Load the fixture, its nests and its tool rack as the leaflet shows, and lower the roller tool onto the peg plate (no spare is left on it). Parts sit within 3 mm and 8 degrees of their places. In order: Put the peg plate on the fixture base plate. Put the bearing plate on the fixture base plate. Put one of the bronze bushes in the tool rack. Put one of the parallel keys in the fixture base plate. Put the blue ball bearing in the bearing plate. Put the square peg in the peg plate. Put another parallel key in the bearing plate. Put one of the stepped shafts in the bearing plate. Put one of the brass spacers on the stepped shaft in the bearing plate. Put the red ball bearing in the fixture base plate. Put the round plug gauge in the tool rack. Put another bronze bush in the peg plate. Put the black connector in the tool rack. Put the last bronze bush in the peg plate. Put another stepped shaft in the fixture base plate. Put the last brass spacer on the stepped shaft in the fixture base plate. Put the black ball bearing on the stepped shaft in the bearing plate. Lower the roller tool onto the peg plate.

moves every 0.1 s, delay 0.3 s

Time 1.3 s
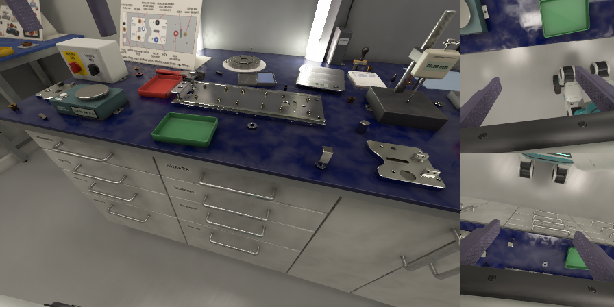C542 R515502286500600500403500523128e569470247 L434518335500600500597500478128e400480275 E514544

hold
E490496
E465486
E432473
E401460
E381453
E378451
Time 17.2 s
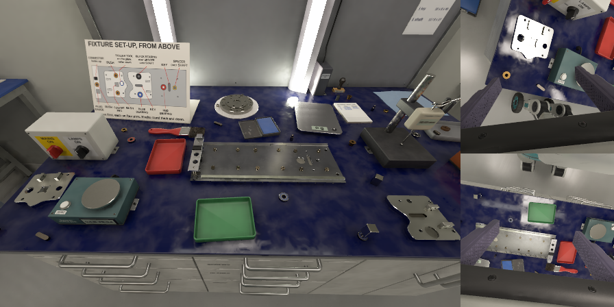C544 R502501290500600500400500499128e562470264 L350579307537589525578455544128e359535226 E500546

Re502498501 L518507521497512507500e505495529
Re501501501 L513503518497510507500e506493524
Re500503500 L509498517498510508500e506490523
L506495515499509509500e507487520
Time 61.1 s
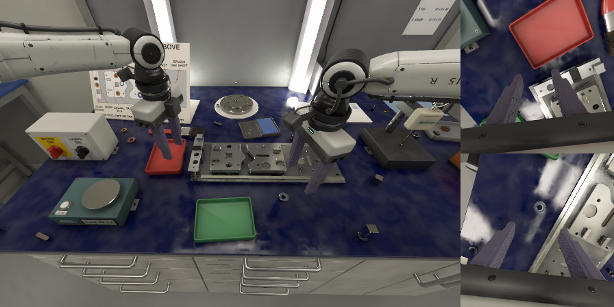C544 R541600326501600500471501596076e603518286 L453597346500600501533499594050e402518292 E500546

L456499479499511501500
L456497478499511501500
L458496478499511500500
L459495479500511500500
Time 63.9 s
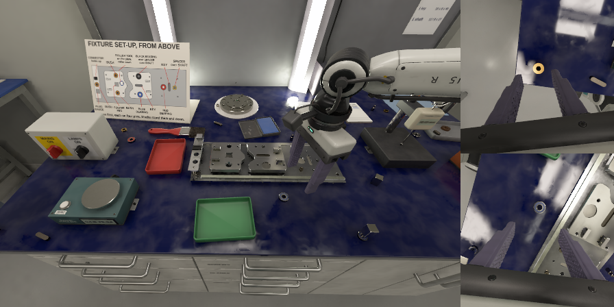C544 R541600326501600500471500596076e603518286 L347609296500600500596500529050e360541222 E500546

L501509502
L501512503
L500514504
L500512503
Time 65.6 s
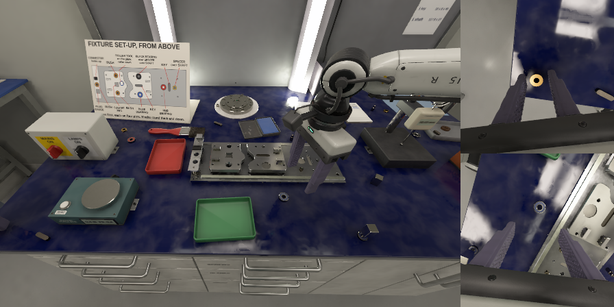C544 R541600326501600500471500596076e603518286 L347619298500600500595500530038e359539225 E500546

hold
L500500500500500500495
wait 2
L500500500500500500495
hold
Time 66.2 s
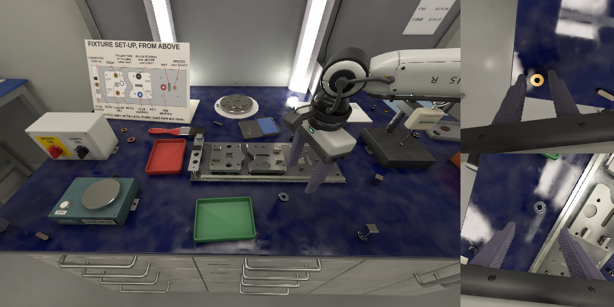C544 R541600326501600500471500596076e603518286 L347619298500600500595500530038e359540225 E500546

L500500500500500500495
hold
L500500500500500500495
hold
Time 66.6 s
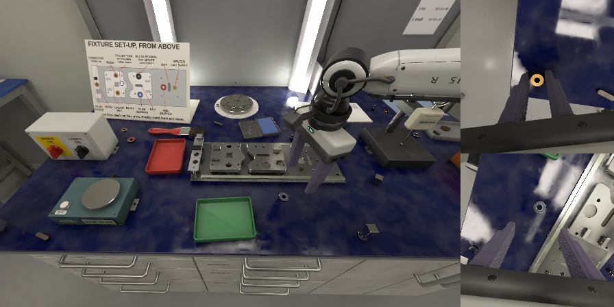C544 R541600326501600500471500596076e603518286 L347619298500600500595500530023e359540225 E500546

hold
hold
L500500500500500500495
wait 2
L500494500
L500488500
L500482499
L500477499
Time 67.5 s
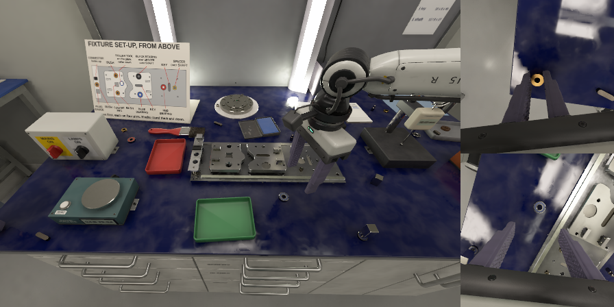C544 R541600326501600500471500596076e603518286 L347619298500600500595500530021e359540225 E500546

L501470500
L504466502
L514467507499501500500
L525471513499502500500
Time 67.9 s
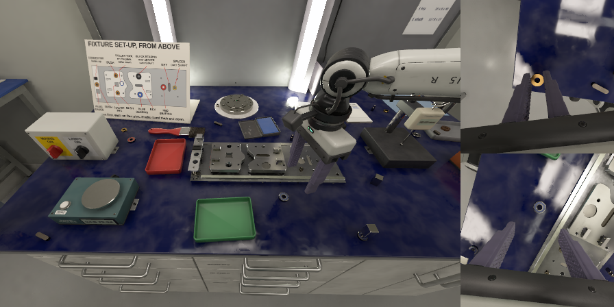C544 R541600326501600500471500596076e603518286 L347612298500600500595500530021e359540224 E500546

L535481518499503500500
L541492521500503499500
L545498522500503499500e503487523
L546499522500503500500e505484525
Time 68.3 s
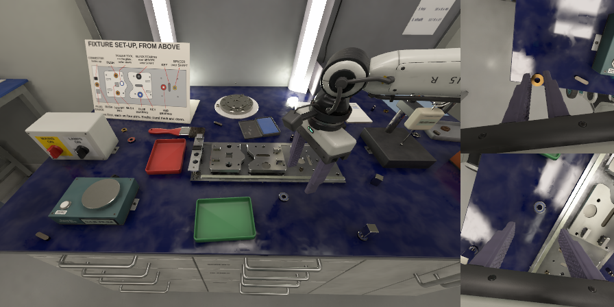C544 R542600326501600500471500596076e603518286 L353598301500600500596500528021e359538227 E500546

L546500523501504500500e506484528
L546500524501504499500e508486530
L545499521500503499500e510487531
L544498519500503499500e512488530
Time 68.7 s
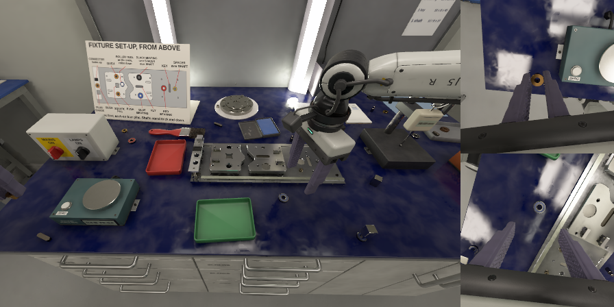C544 R541601326501600500471500596076e603518286 L372596310500600499597501524021e361533237 E500546

L544498520501503499500e514488530
L544499520500503499500
L544500520500503499500
L544502520501503500500
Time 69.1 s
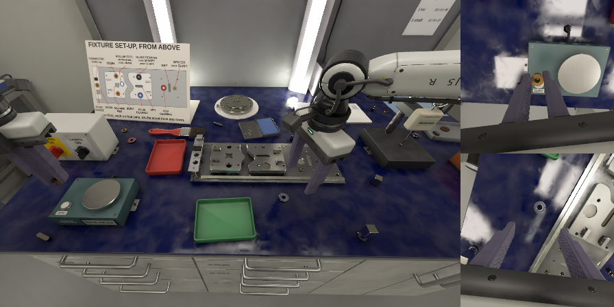C544 R541600326501600500471501596076e603518286 L392595320500600500598500519021e365526251 E500546

L545500521501504500500
L544498522500504500500
L543498522500503499500e529492531
L543500522501503499500e531493529
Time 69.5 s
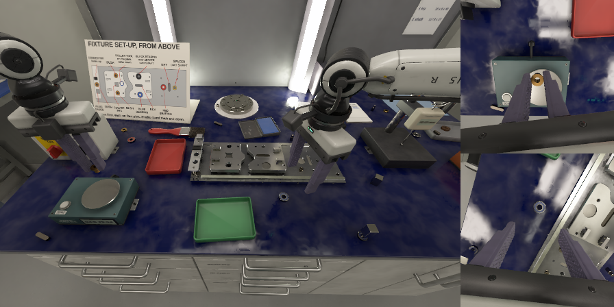C544 R541600326501600500471500596076e603518286 L412595329500600500599500514021e373522266 E500546

L543501522501503500500e533497528
L543501521501503500500e535500527
L543501521501503499500e536501524
L544501521501503499500e538502522
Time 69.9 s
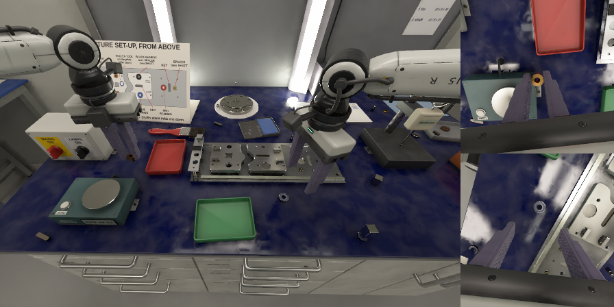C544 R541600326501600500471500596076e603518286 L431595339500600499600500509021e386519281 E500546

L544500522501503500500e542503521
L542501522501503500500e543505519
L536508518501503500500e537509514
L527515513501502500500e529511510
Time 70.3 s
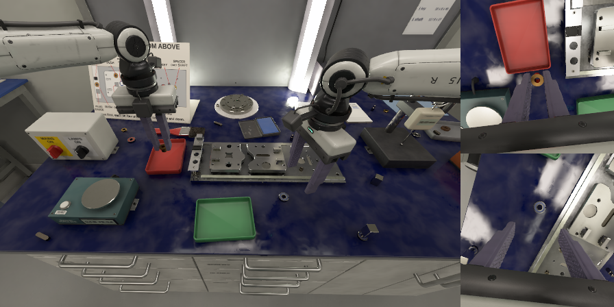C544 R542600326501600500471501596076e603518286 L450595349500600499600500504021e403519292 E500546

L515520508e516512506
L506522504e506511503
L502519501
L501513500
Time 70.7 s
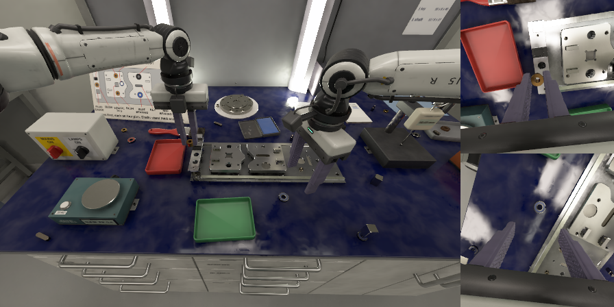C544 R541600326501600500471501596076e603518286 L466599357500600499600500500021e420523299 E500546

L500506500
L500502500
hold
hold
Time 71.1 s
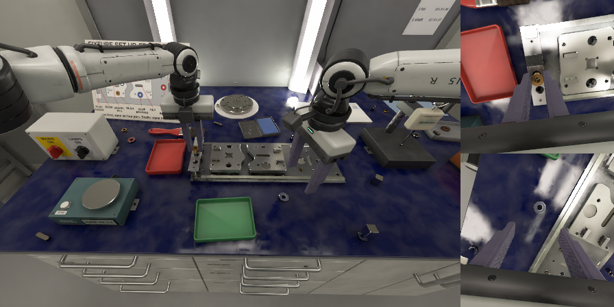C544 R541600326501600500471501596076e603518286 L468607358500600500600500500021e422527300 E500546

L499500500
hold
L499501500
L499502500
L499503500
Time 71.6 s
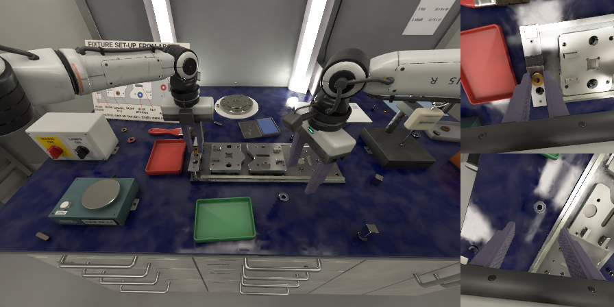C544 R541600326501600500471500596076e603518286 L468608358500600500600500500021e422528300 E500546

L500503499
hold
L500502500
hold
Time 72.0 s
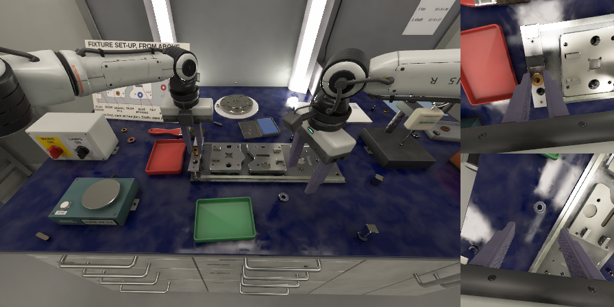C544 R541600326501600500471500596076e603518286 L467609358500600500600500500021e422528300 E500546

hold
hold
hold
L501500500
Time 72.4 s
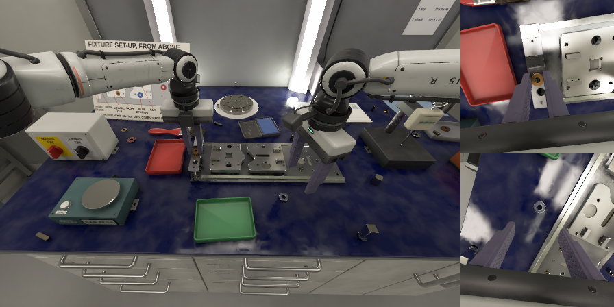C544 R541600326501600500471500596076e603518286 L467609358500600500600500500021e422529300 E500546

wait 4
L499501500
hold
L500502500
L500502500
L501503499
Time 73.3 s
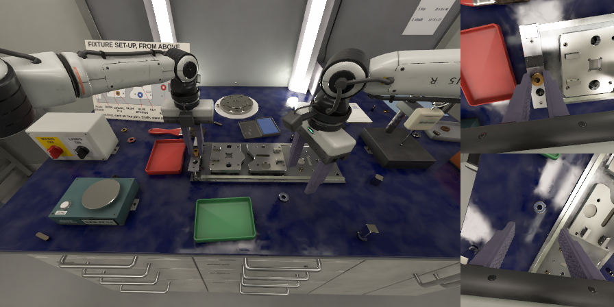C544 R541600326501600500471500596076e603518286 L468609358500600500600500500021e422529300 E500546

L500503499
L500503499
L500503499
hold
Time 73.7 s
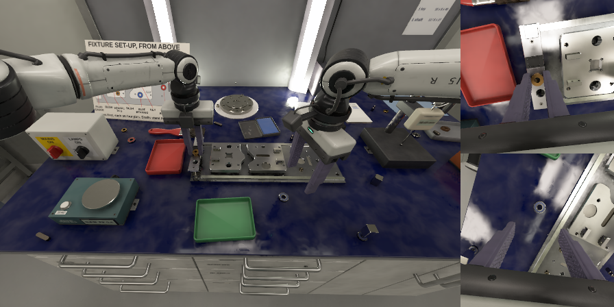C544 R541600326501600500471500596076e603518286 L468610358500600500600500500021e422529301 E500546

L500501499
L500501499
hold
hold
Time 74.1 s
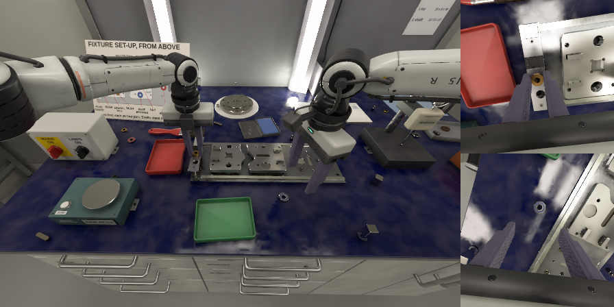C544 R541600326501600500471500596076e603518286 L467611358500600501600500500021e421530300 E500546

hold
L500501499
L500502500
hold
hold
hold
L500502500500500500514
L500502500500500500513
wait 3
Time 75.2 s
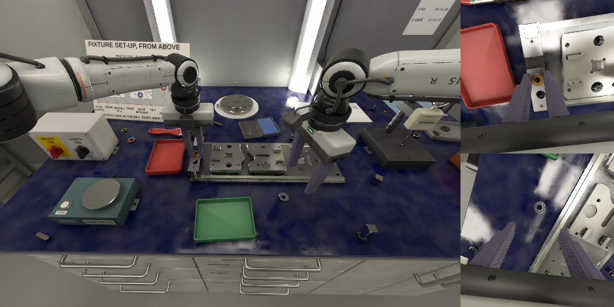C544 R541600326501600500471500596076e603518286 L467612358500600500600500500021e422530301 E500546

hold
hold
hold
L501497500
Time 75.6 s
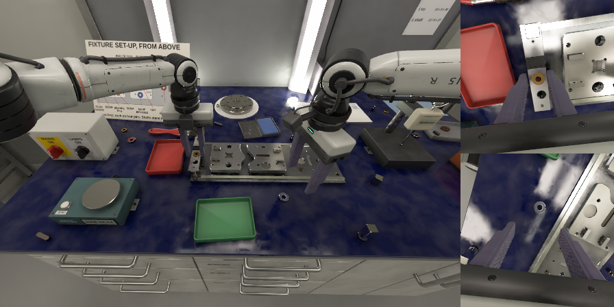C544 R542600326501600500471500596076e603518286 L467612358500600500600500500034e421530301 E500546

L502491499
L501483500
L500477500
L494474497500498500500e493483496
L485474491500495500500
L474482483500490500500
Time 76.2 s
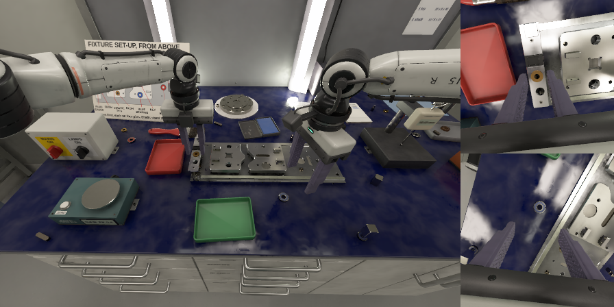C544 R541600326501600500471501596076e603518286 L468608357500600500600500500034e421528300 E500546

L465492477499487500500
L461498474499485500500
L461499473499484500500e459492478
L462499473499485500500
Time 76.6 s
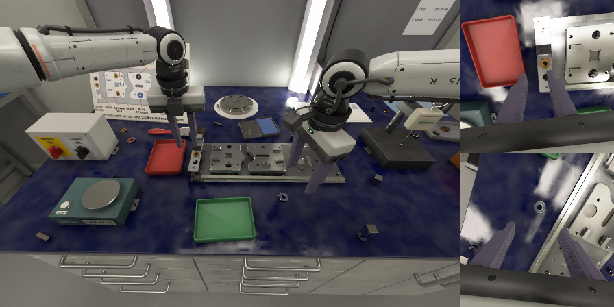C544 R541600326501600500471500596076e603518286 L461598353500600501600500509034e413521297 E500546

L462499473499485500500
L461501474499484500500
L460502474499484500500
L460501474499485500500e469501468
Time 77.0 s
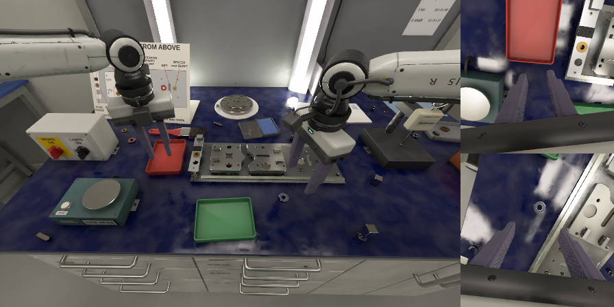C544 R541600326500600500471500596076e603518286 L445597341500600501595499531034e394519287 E500546

L461501473499485500500
L463500472499485501500
L463500472500485501500
L462500472500485500500
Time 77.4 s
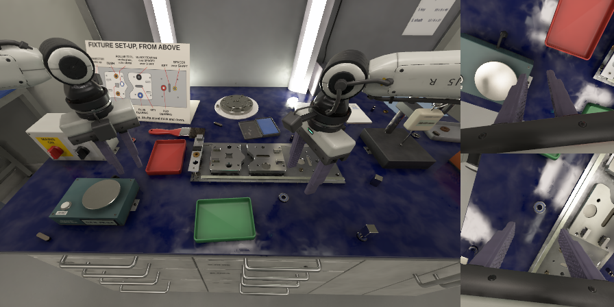C544 R542600326501600500471501596076e603518286 L427598329501600501585499553034e379519273 E500546

L461500473499485500500
L461501474499484501500
L462503474499484501500
L464508474499485500500
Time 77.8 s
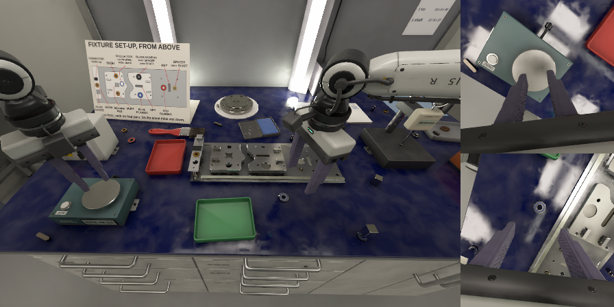C544 R541600326500600500471500596076e603518286 L411598317501600501570499571034e367524256 E500546

L466515475499486500500
L472521479499487501500
L478523484500489501500
L483521488500492501500
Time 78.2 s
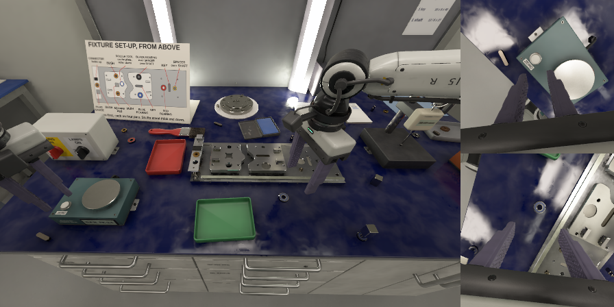C544 R541600326500600500471500596076e603518286 L394599305501600501551499586034e361532238 E500546

L487519489499494500500
L491514492500495500500
L493509494
L494509494499498501500
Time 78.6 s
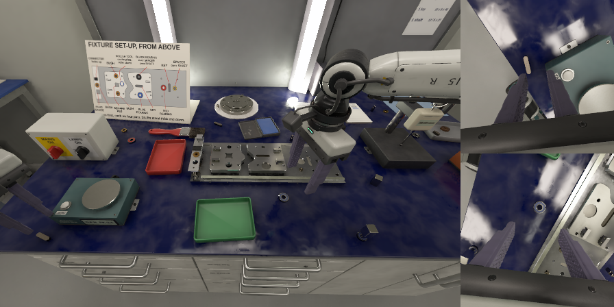C544 R541600326501600500471500596076e603518286 L384609297500600500536500593034e359539226 E500546

hold
hold
R498500500 L493508494
hold
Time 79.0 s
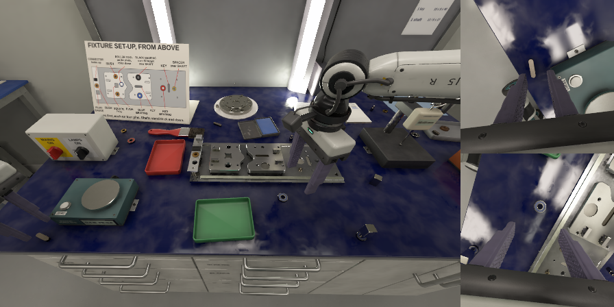C544 R541600326500600500471500596076e603518286 L382611295501600503532497595035e359541222 E500546

R499499500 L494508495496499502495
R499499500 L494507495
L494505494
L494502495
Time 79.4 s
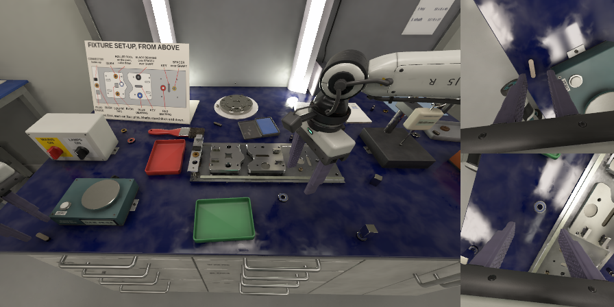C544 R541600326500600500471500596076e603518286 L382611295502600504532496595035e359541222 E500546

L498496501499500500495
L500494501500501500500
L500496502500502500497
L499502502
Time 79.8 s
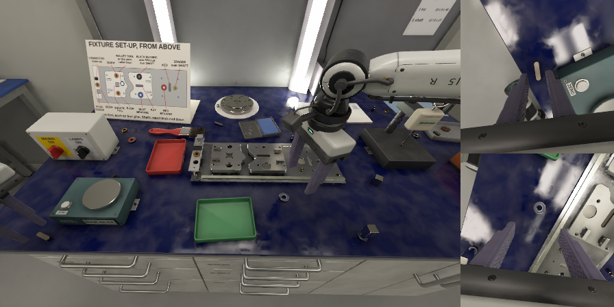C544 R542600326501600500471501596076e604518286 L381612294500600500531500595025e360541222 E500546

L499507501
L500510499
L500510499
L500509500
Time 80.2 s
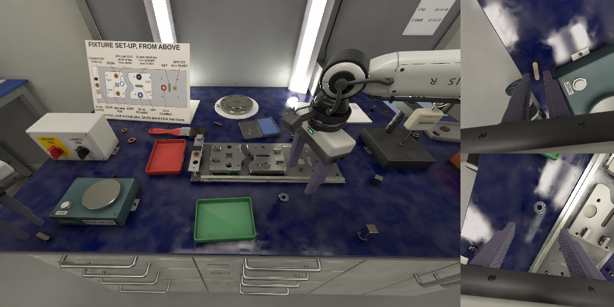C544 R541600326501600500471500596076e603518286 L381611295500600500533500594022e359540223 E500546

L499507500
L499506500
L500504501
L500502501
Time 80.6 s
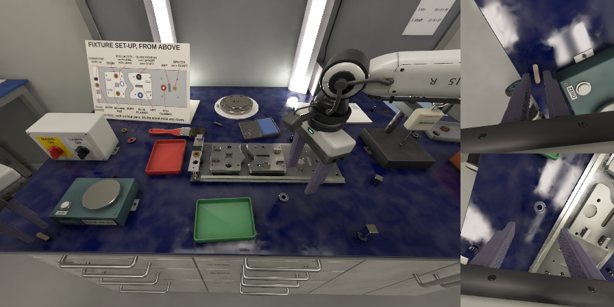C544 R541600326501600500471500596076e603518286 L381616294500600500533500594022e359540223 E500546

hold
hold
L500501499
L500502499
L501504499
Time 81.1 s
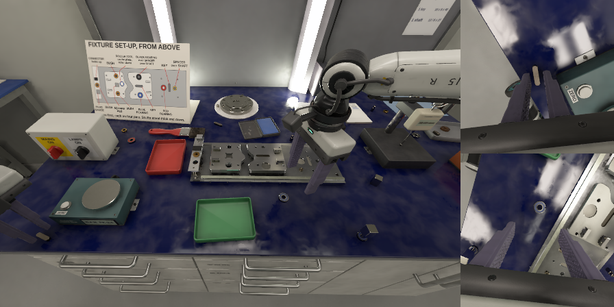C544 R541600326501600500471500596076e603518286 L380617295500600500533500595022e359540224 E500546

L501505500
L501505500
L500505499
L500505499
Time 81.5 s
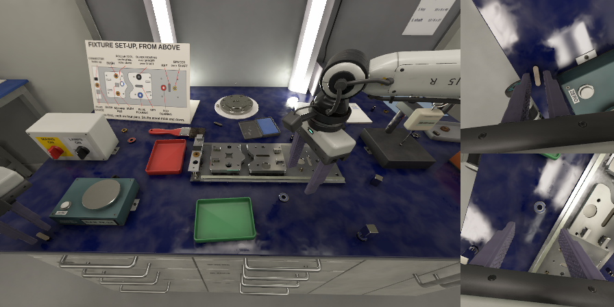C544 R541600326501600500471500596076e603518286 L380618294500600500533500595022e359540223 E500546

L500505499
hold
L500502500
hold
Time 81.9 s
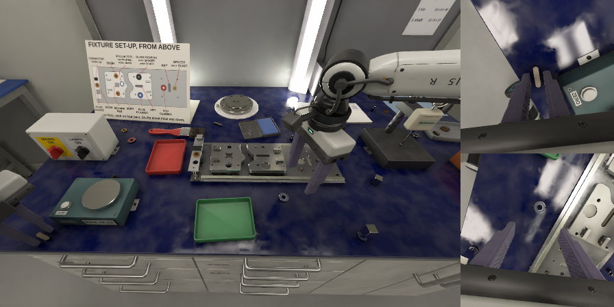C544 R541600326501600500471500596076e603518286 L381620294500600500533500594022e359540224 E500546

hold
hold
L500500500500500500495
hold
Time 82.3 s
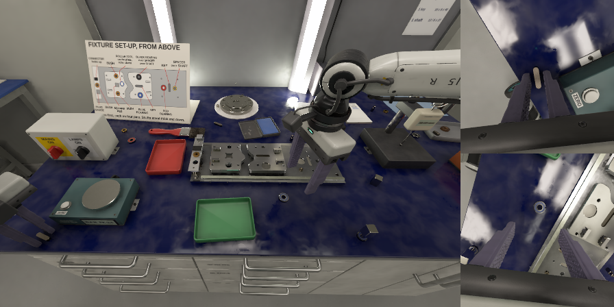C544 R541600326501600500471500596076e603518286 L381621294500600500533500595022e359540224 E500546

hold
L500500500500500500495
hold
L500500500500500500496
hold
L500500500500500500497
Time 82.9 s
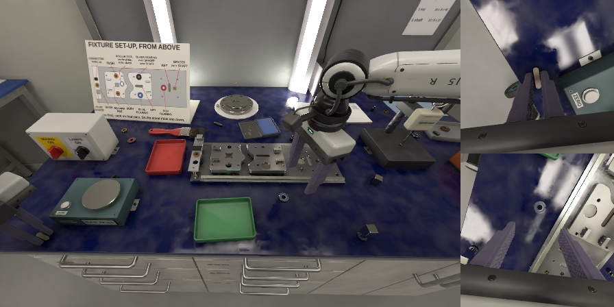C544 R541600326501600500471500596076e603518286 L381621294500600500533500595014e359540224 E500546

hold
hold
hold
hold
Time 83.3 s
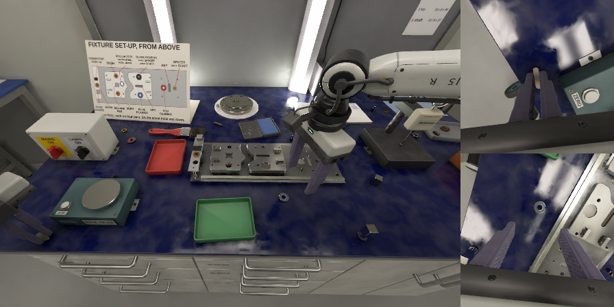C544 R541600326501600500471500596076e603518286 L381621294500600500533500595009e359540224 E500546

L500494500
L500488500
L500482500
L500477501
L500469500
L501463500
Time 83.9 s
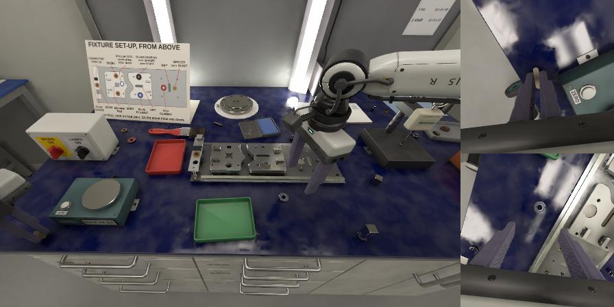C544 R541600326501600500471500596076e603518286 L381618294500600500533500594009e359540223 E500546

L506465507500503500500
L513470515500507500500
L520479521499509500500
L524486524499511500500
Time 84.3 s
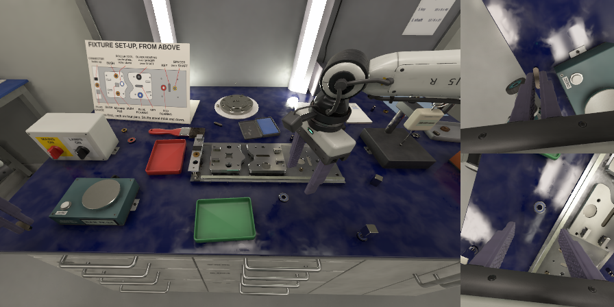C544 R541600326501600500471500596076e603518286 L381603294500600501533499594009e359540223 E500546

L522492523500511500500
L518495520500508500500e505485524
L513496515500506500500
L510496511501505500500
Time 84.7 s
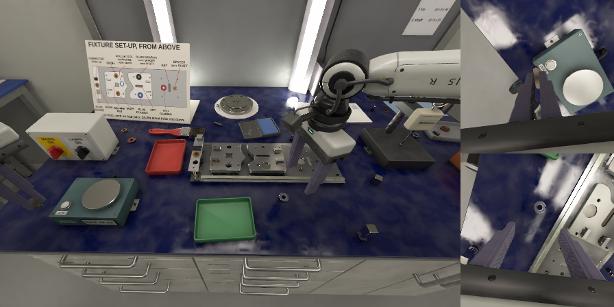C544 R541600326501600500471501596076e603518286 L390595304500600500547500588009e360534234 E500546

L505499506
hold
L500500500
hold
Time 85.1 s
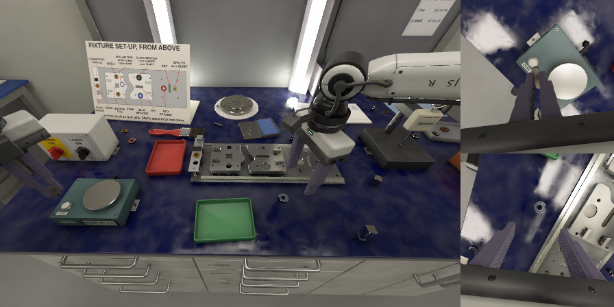C544 R541601326501600500471501596076e603518286 L395594310500600500555500584009e362530243 E500546

R500500500500500500468
R499502500500501500500
R497504499500502500500
R495507498500503500500
R494509498500504500500
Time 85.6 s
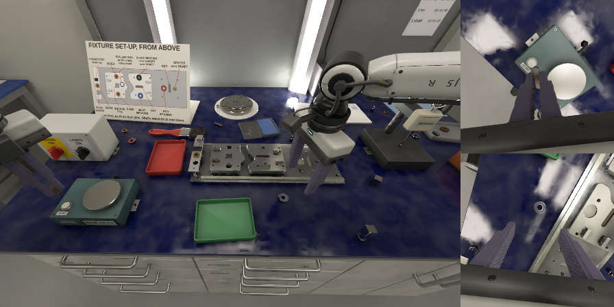C544 R541601326501600500471500596076e603518286 L395594310500600500554500584009e362530244 E500546

R493511499500506500500
R491513499500507501500
R490517499500507501500
R490519498500506500500
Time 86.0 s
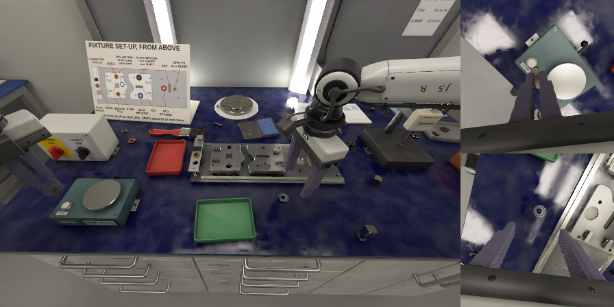C544 R540604325501600499475501597076e602519288 L395594310500600500554500584009e362530244 E500546

R493518499500504500500
R497516499500503500500
R500513499
R500510500
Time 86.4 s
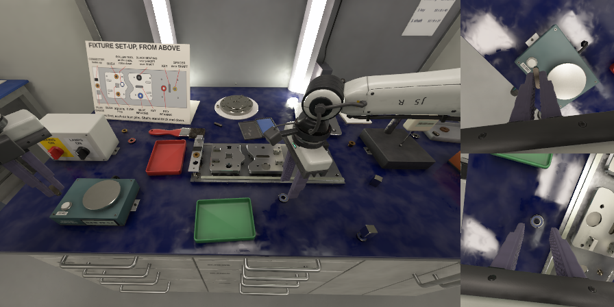C544 R535611325500600499486501599044e599522291 L395594310500600500554500584009e362530243 E500546

R500508500
R500507500
hold
hold
